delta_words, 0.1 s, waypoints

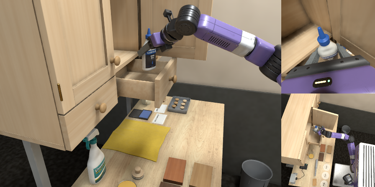R 23 248 923, -49 56 66, 80 1 59, 64. Camera 1722, -1 44 90, 100 2 0

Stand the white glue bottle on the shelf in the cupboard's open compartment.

R left 1 up 37 tipaway 1 cw 1 close 10
